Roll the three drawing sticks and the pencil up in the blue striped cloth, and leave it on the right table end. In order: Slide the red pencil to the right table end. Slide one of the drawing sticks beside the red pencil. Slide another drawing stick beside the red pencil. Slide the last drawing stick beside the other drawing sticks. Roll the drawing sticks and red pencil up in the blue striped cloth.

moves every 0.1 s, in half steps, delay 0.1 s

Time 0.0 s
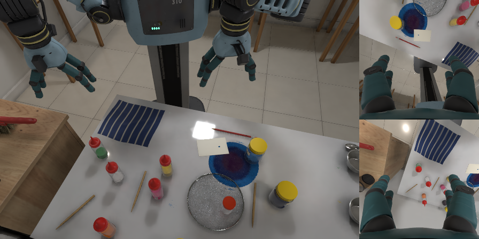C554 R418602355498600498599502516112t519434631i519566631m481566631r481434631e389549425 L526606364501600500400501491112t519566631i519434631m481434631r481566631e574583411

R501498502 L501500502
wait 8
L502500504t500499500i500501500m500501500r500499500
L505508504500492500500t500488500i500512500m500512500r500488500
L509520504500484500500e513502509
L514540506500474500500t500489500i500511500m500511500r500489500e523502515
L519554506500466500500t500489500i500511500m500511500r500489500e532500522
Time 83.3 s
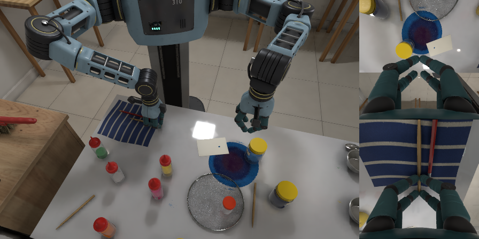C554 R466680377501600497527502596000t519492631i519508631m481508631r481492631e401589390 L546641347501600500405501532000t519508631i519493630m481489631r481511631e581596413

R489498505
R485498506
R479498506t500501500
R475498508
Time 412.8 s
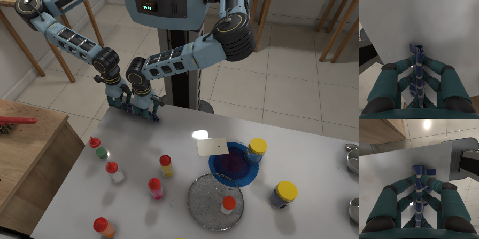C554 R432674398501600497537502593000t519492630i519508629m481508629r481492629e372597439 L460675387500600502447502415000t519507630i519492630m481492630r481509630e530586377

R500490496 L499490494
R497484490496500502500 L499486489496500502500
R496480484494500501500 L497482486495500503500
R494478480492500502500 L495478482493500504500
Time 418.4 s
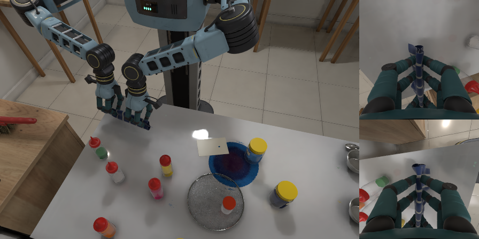C554 R426665383492597478536523590000t519492630i519508629m481508629r481492629e371591438 L454667373490598483448481417000t519508630i519492630m481492630r481509630e531580377

hold
hold
hold
hold
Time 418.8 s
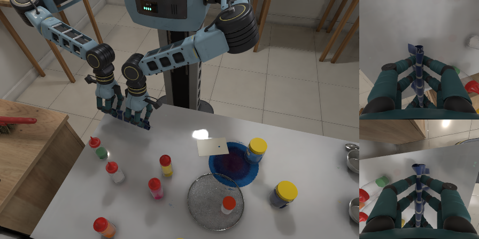C554 R426665383492597478536523590000t519492630i519508629m481508629r481492629e371591438 L454667373490598483448481417000t519508630i519492630m481492630r481509630e531580377

hold
hold
hold
hold
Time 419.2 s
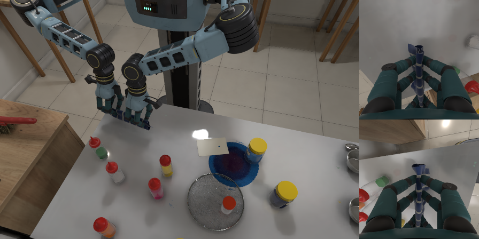C554 R426665383492597478536523590000t519492630i519508629m481508629r481492629e371591438 L454667373490598483448481417000t519508630i519492630m481492630r481509630e531580377

hold
hold
hold
hold
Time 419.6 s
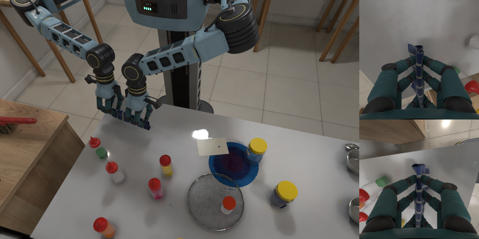C554 R426665383492597478536523590000t519492630i519508629m481508629r481492629e371591438 L454667373490598483448481417000t519508630i519492630m481492630r481509630e531580377

hold
hold
hold
hold
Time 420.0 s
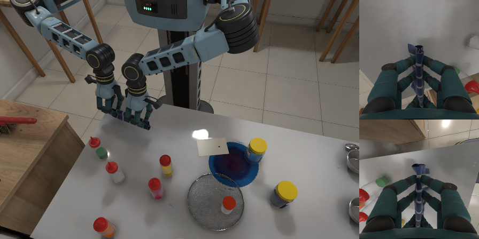C554 R426665383492597478536523590000t519492630i519508629m481508629r481492629e371591438 L454667373490598483448481417000t519508630i519492630m481492630r481509630e531580377

hold
hold
hold
hold
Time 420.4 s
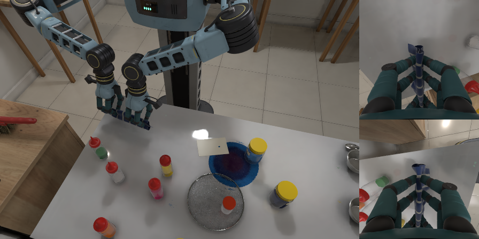C554 R426665383492597478536523590000t519492630i519508629m481508629r481492629e371591438 L454667373490598483448481417000t519508630i519492630m481492630r481509630e531580377

hold
hold
hold
hold
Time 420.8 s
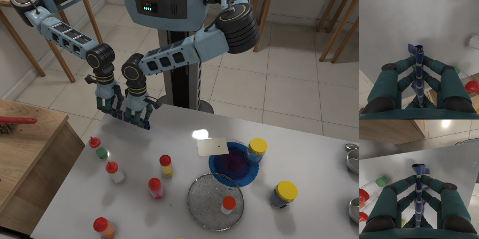C554 R426665383492597478536523590000t519492630i519508629m481508629r481492629e371591438 L454667373490598483448481417000t519508630i519492630m481492630r481509630e531580377

hold
hold
hold
hold
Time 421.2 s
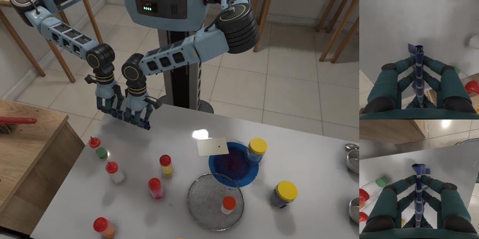C554 R426665383492597478536523590000t519492630i519508629m481508629r481492629e371591438 L454667373490598483448481417000t519508630i519492630m481492630r481509630e531580377

hold
hold
hold
hold
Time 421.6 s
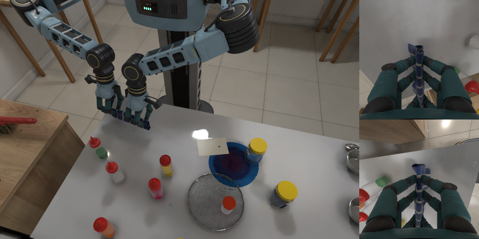C554 R426665383492597478536523590000t519492630i519508629m481508629r481492629e371591438 L454667373490598483448481417000t519508630i519492630m481492630r481509630e531580377

hold
hold
hold
hold
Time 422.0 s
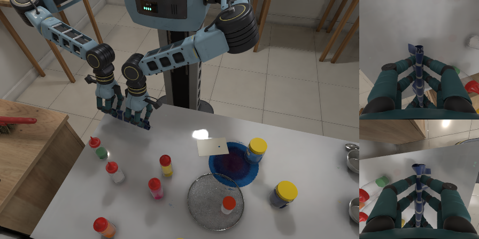C554 R426665383492597478536523590000t519492630i519508629m481508629r481492629e371591438 L454667373490598483448481417000t519508630i519492630m481492630r481509630e531580377

hold
hold
hold
hold
